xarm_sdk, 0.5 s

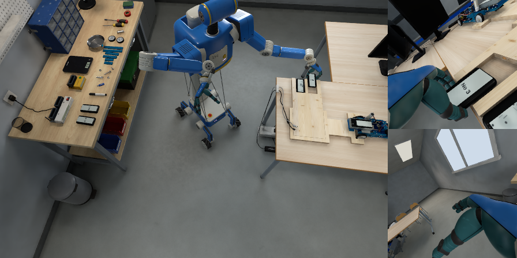R 464 -354 532, 93 -9 -35, -14 -98 -12, 96, tips 15 -12 123, 21 106 124, 4 106 125. L 539 676 24, 10 -12 -99, -74 -67 1, 60, tips 16 -6 125, 22 -81 126, 4 -81 125. Base. Camera 956 -751 1618, -37 21 -91, 60 80 -5
right.set_servo_cartesian([463.8, -354.5, 531.9, -161.6, -68.5, -25.3])
right.set_gripper_position(850)
right.move_thumb(15.0, -12.0, 123.1)
right.move_index(21.2, 105.7, 124.2)
right.move_middle(4.0, 106.2, 125.3)
left.set_servo_cartesian([539.2, 676.3, 23.8, 179.5, -8.7, -47.7])
left.set_gripper_position(529)
left.move_thumb(15.6, -6.1, 124.8)
left.move_index(21.9, -81.0, 125.6)
left.move_middle(4.0, -80.6, 125.0)
base.move(0.0, 0.0, 0.0)

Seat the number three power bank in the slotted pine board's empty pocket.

right.set_servo_cartesian([463.5, -355.1, 531.8, -161.3, -68.5, -25.6])
right.move_thumb(15.0, -11.9, 123.1)
right.move_index(21.2, 105.6, 124.3)
left.set_servo_cartesian([539.2, 675.9, 17.5, 179.6, -8.7, -47.7])
left.set_gripper_position(590)
left.move_thumb(15.5, -1.2, 124.7)
left.move_index(21.7, -85.7, 125.7)
left.move_middle(3.9, -85.3, 125.1)
